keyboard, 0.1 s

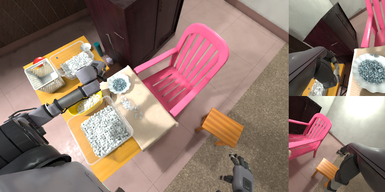R 379 685 -83, 9 97 22, 53 -24 82, 96, tips 15 -12 123, 26 105 124, 5 106 125, -16 106 122, -40 102 103. L -262 727 438, -10 99 10, -15 8 -98, 0, tips 15 -40 108, 21 -51 110, 5 -43 71, -11 -41 63, -27 -38 57. Base. Head 38 69. Camera 905, 0 93 36, 100 0 0

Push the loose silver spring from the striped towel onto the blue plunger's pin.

-
